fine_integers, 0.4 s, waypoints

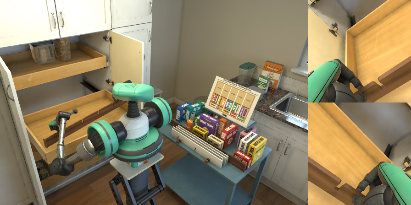R 619 -306 1077, 3 1 -100, 98 19 3, 0, tips 15 39 124, 16 55 125, 6 45 63, -10 43 56, -22 42 51. L 519 244 1076, 4 2 -100, -98 -19 -4, 0, tips 15 -39 123, 16 -55 125, 6 -45 63, -10 -42 56, -22 -42 51. Base. Camera -920 740 2153, 62 -60 -50, -68 -73 4
61942,-30629,107668,19846,24122,372,0,1545,3897,12363,1625,5480,12493,643,4511,6251,-1033,4304,5557,-2203,4209,5059,51946,24391,107643,-23992,19684,-238,0,1484,-3906,12347,1639,-5488,12481,644,-4496,6271,-1042,-4250,5593,-2214,-4230,5077,0,0,0

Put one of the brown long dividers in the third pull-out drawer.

63560,-31263,107767,19890,23995,607,0,2201,7713,10158,2529,1797,10001,640,4513,6242,-1055,4334,5546,-2147,4158,5095,53905,23753,107758,-23812,19658,-471,0,2118,-7707,10147,2436,-1914,10136,639,-4504,6321,-1017,-4235,5621,-2158,-4181,5106,-9,-5,1
